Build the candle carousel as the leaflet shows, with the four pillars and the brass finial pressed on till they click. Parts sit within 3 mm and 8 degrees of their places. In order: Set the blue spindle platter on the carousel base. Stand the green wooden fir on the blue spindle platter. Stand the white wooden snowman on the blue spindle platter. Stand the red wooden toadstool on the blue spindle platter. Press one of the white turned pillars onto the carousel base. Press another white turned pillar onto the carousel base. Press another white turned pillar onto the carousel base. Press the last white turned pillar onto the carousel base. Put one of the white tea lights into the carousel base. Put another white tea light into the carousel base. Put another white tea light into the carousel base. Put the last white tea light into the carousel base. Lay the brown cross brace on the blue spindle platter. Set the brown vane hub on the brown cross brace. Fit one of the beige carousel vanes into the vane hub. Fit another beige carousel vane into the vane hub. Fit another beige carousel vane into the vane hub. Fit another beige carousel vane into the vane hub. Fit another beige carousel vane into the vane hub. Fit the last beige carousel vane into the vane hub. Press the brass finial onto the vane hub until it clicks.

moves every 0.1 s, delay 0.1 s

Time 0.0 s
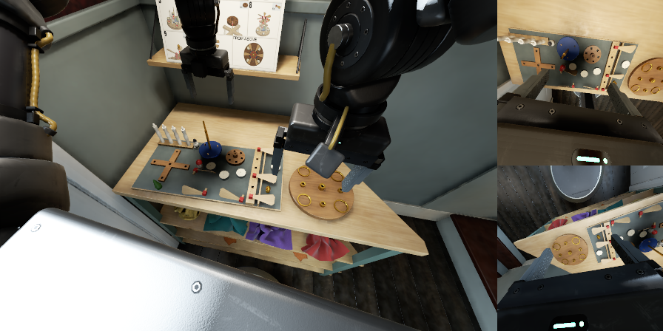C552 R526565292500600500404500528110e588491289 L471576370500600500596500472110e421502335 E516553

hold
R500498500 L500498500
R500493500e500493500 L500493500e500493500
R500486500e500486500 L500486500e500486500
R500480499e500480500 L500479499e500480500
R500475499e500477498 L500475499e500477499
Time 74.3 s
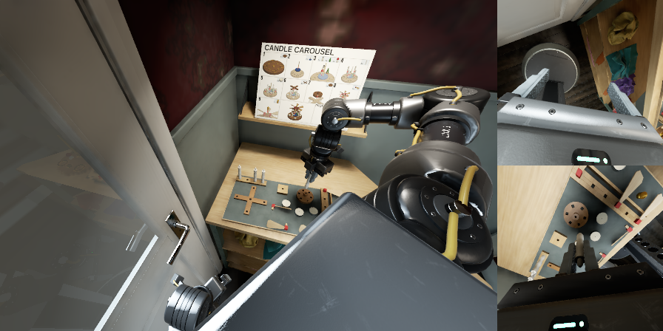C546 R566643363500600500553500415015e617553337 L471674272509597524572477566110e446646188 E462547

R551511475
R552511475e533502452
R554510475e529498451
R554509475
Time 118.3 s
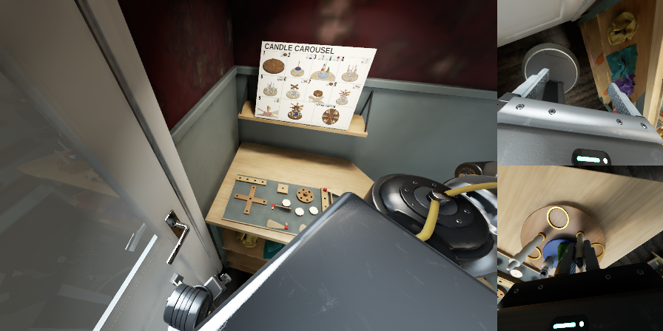C546 R660663326501600499568499426017e641552284 L471673272509597524572477566110e446646188 E462547

R500498500501500501509
R499498500500500500509
hold
R498499500
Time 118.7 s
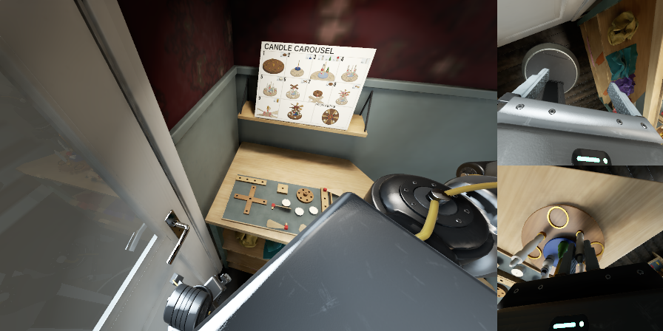C546 R660663326500600500567500426016e641552284 L471673272509597524572477566110e446646189 E462547

hold
hold
R499500500500500500514
R499500500500500500506
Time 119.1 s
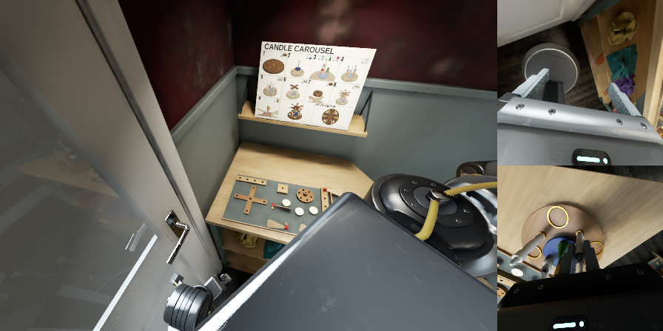C546 R660663327500600500568500426023e641552284 L471673272509597524572477566110e446646189 E462547

hold
hold
hold
hold
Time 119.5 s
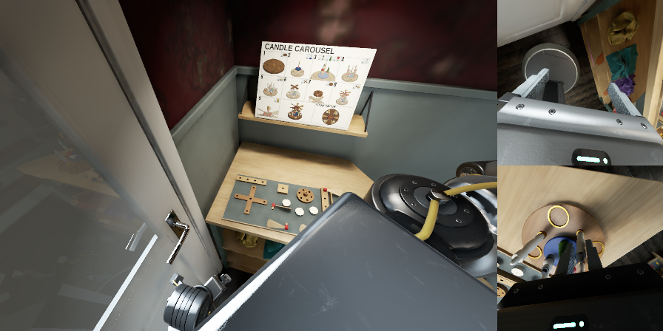C546 R660663327500600500567500426022e641552284 L471673272509597524572477566110e446646189 E462547

R500493500
R500482501
R500467500
R500453499e500472486
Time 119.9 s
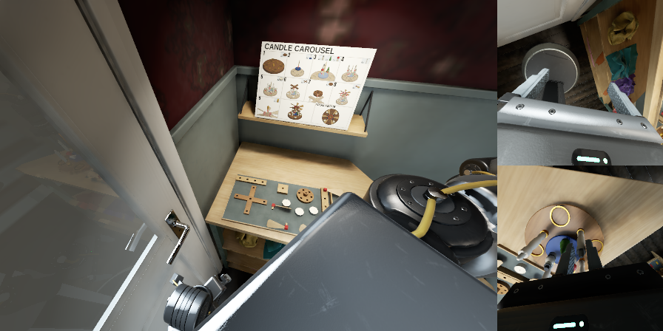C546 R660656327500600500567500426022e641547283 L471673272509597524572477566110e446646188 E462547

R496444501e498465486
R490443504e497466487
R478453511500500501530e496471495
R464467520e497482503
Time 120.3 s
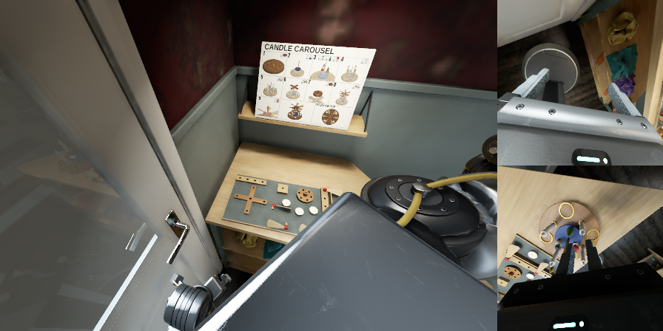C546 R656635329500600500567500426022e640534278 L471673272509597524572477566110e446646189 E462547

R454485526
R449498529
R449507529
R447509530
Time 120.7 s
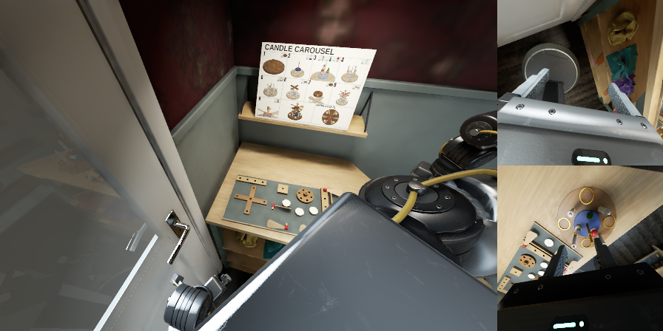C546 R637632339500600500567500426052e639534286 L471673272509597524572477566110e446646188 E462547

R447510529e496516536
R446511527
R450516525
R459523520
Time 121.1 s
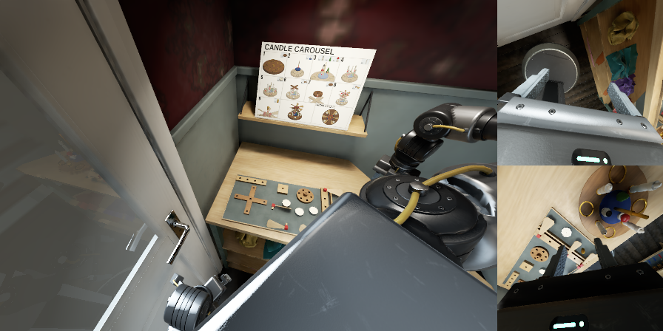C546 R616637351500600500567500426052e637540301 L471673272509597524572477566110e446646188 E462547

R470530515
R480533510
R489535506
R495535502
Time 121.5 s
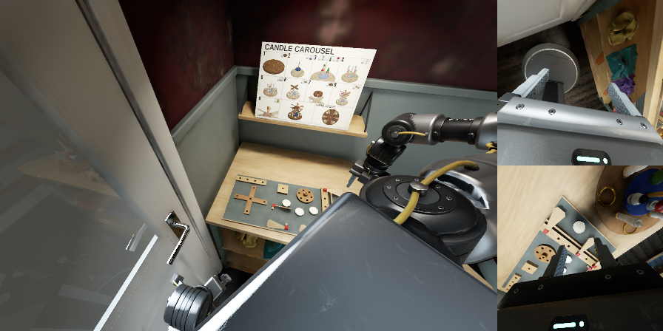C546 R606651355500600500567500426052e633545314 L471673272509597524572477566110e446646188 E462547

R498535500
R499535500
R499533500
R500531500
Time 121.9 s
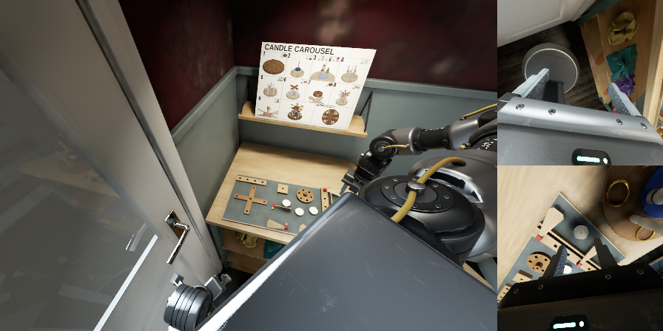C546 R605664356500600500567500426052e630548320 L471673272509597524572477566110e446646189 E462547

R500525500
R500516500
R500508500
hold
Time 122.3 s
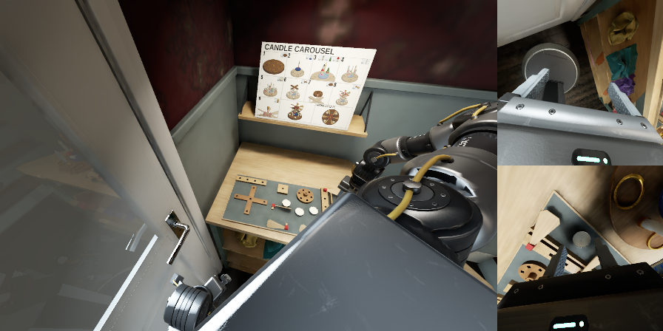C546 R605673356499600500567500426052e625552326 L471673272509597524572477566110e446646188 E462547

hold
hold
R501508499
R502516499
R502517499
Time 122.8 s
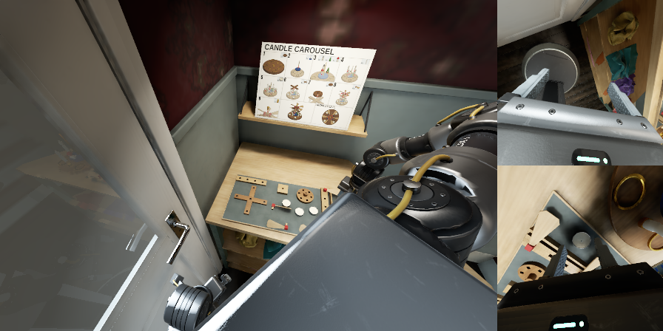C546 R606674356499600500567500426052e625552327 L471673272509597524572477566110e446646189 E462547

R500512500
R499508499
R500506499
R500504499
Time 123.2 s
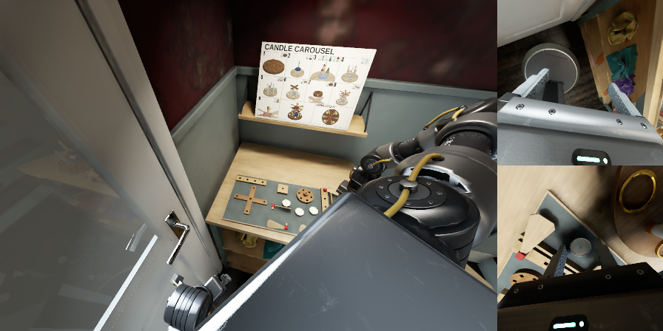C546 R606680355499600500567500426052e622555331 L471673272509597524572477566110e446646188 E462547

hold
hold
R500500500500500500460
R500499500500500500460
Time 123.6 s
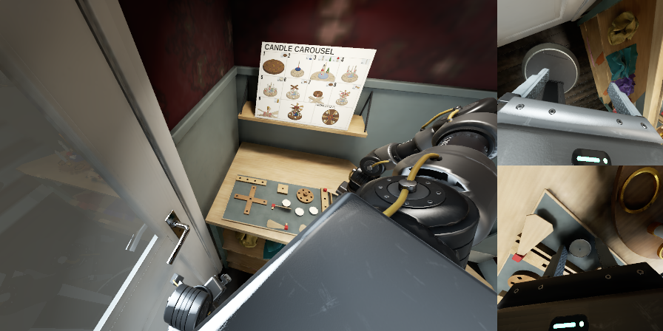C546 R606681355499600500567500426052e622555331 L471673272509597524572477566110e446646188 E462547

R500499500500500500460
R500499500500500500460
R500500500500500500490
R500500500500500500490
R499499500500500500490
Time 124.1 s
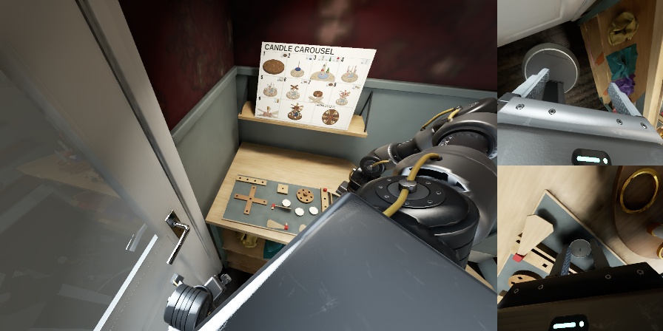C546 R606681355499600500567500426036e622555331 L471673272509597524572477566110e446646188 E462547

R499494500
R500487500
R501480499
R500477499
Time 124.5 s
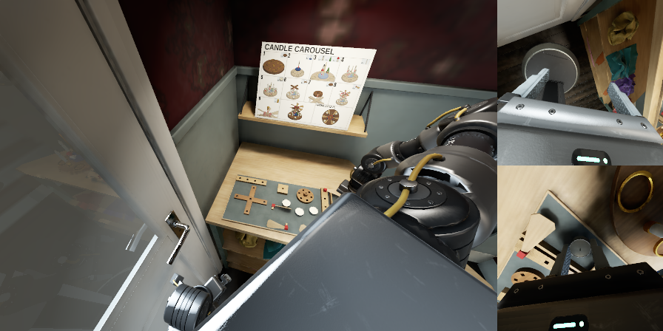C546 R606676355499600500567500426036e624553328 L471673272509597524572477566110e446646188 E462547

R500481499
R500489500
R500496500
R499499501
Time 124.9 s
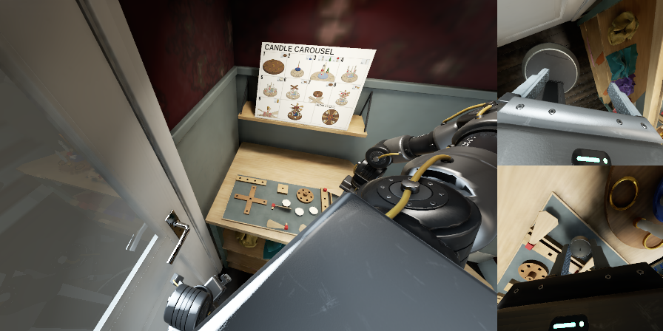C546 R606671355500600500567500426036e626551325 L471673272509597524572477566110e446646189 E462547

hold
hold
hold
R509499497
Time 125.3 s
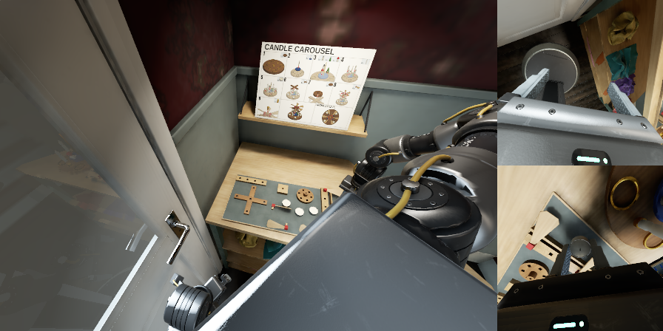C546 R606671355499600500567500426036e626551325 L471673272509597524572477566110e446646188 E462547

R520498495
R534497491
R543496489
R547496489e510492482
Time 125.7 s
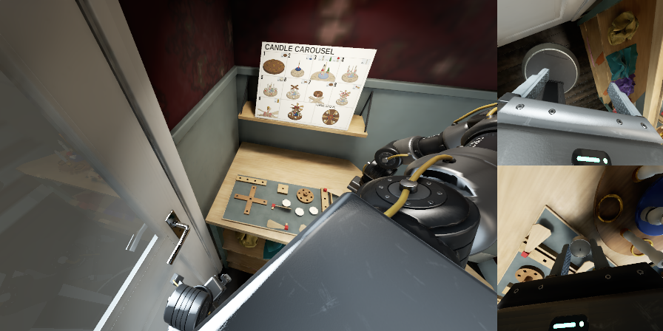C546 R618670352499600500567500426036e629548320 L471673272509597524572477566110e446646188 E462547

R546498490
R534506493
R520513496
R508514499
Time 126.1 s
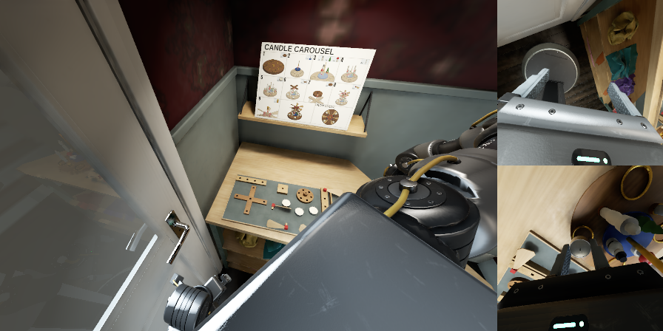C546 R632671350499600500567500426036e631547318 L471673272509597524572477566110e446646189 E462547

R502510500
R499506499
hold
R499500499
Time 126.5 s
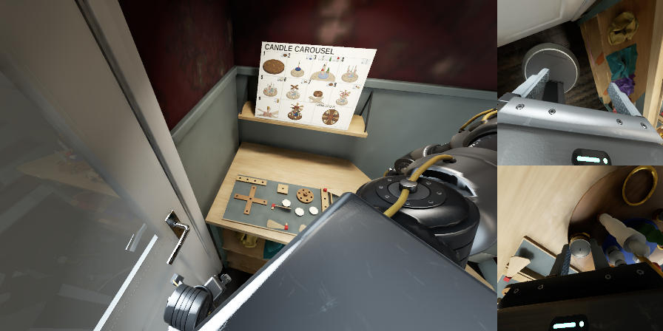C546 R633675349499600500567500426036e629549320 L471673272509597524572477566110e446646188 E462547

hold
hold
R500502500
R500504499
R500506499
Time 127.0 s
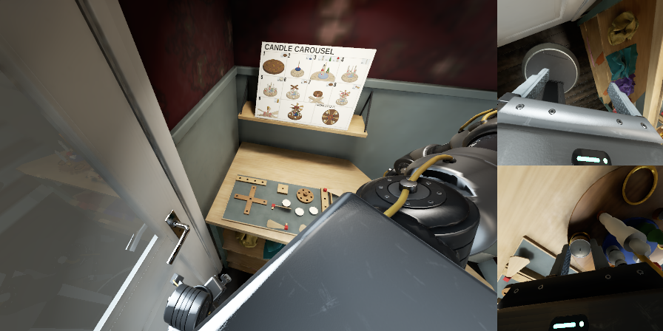C546 R633676349499600500567500426036e629550321 L471673272509597524572477566110e446646188 E462547

R500506500e495501507
R500506501e494501508
R500505500e496502507
Re498501503
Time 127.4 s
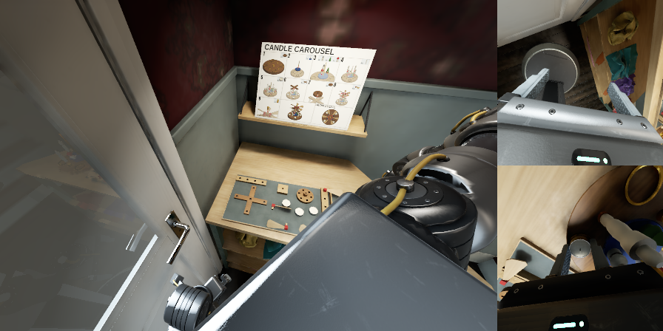C546 R633678349499600500567500426036e627551324 L471673272509597524572477566110e446646188 E462547

hold
hold
hold
R499501500500500500514
R499501500500500500508
